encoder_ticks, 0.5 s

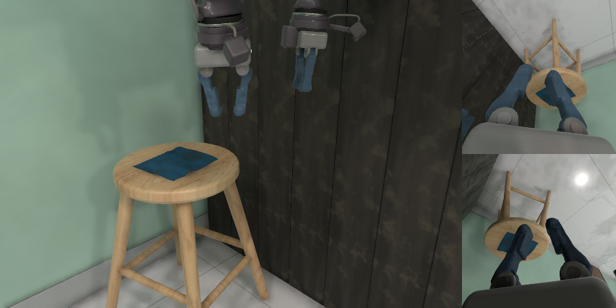R joints 96 -14 -6 69 -14 -23 -35, 444 -123 657, 3 10 -99, -82 57 4, 18. L joints 99 -13 8 78 1 -17 -32, 417 89 660, 4 -9 -99, 72 69 -3, 18. Torso joints 395. Base. Camera 8 457 808, 69 -62 -38, -68 -73 -3
3136,1885,1975,2834,1887,1787,1647,18,3177,1894,2136,2932,2059,1849,1682,18,395,0,0,2048

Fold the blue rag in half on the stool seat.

3077,1871,1896,2652,1739,1678,1355,18,3115,1850,2128,2726,2015,1711,1387,18,396,0,0,2048
